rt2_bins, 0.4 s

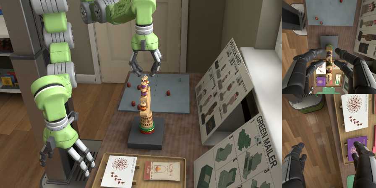R 200 -564 134, 0 1 -100, 98 -20 -1, 126, tips 18 -74 147, 18 74 147, -18 74 147, -18 -74 147. L 400 -209 265, 0 0 -100, 100 0 0, 29, tips 19 23 147, 18 -22 146, -18 -23 146, -18 22 146. Base. Camera 533 -1164 771, -14 84 -53, 99 13 -5

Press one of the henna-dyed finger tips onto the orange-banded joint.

0 128 128 128 128 128 128 0 128 128 128 128 128 128 128 128 128 128 128 128 120 143 138 128 128 128 190 128 129 127 128 126 128 128 128 128 128 130 128 128 128 128
